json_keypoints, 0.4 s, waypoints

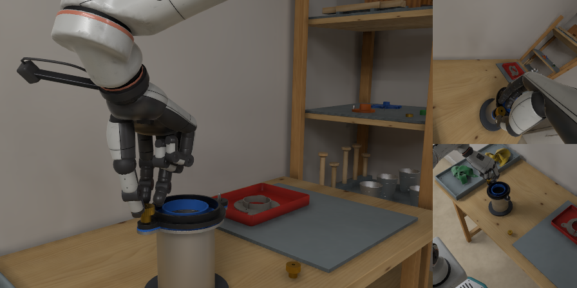R 595 232 196, 1 -4 -100, 53 -84 4, 30, tips 21 40 176, 34 92 178, 8 90 178, -14 60 81, -32 60 74. Base. Camera 26 574 404, 74 -64 -18, -65 -76 0
{"arm": {"points": [593.2, 236.2, 316.1, 581.4, 252.7, 195.2, 608.1, 210.6, 197.2], "thumb": [21.3, 39.8, 176.4], "index": [34.4, 91.8, 178.4], "middle": [8.4, 90.1, 177.5], "ring": [-14.3, 60.3, 80.5], "little": [-31.6, 59.8, 73.6]}, "base": [0.0, 0.0, 0.000]}

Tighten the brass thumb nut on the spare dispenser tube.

{"arm": {"points": [588.3, 233.2, 317.1, 566.4, 239.4, 196.1, 619.4, 224.6, 198.2], "thumb": [21.3, 37.8, 176.4], "index": [33.7, 94.8, 177.7], "middle": [9.2, 94.1, 177.5], "ring": [-14.2, 56.0, 91.7], "little": [-30.9, 56.7, 81.4]}, "base": [0.1, -0.1, 0.000]}
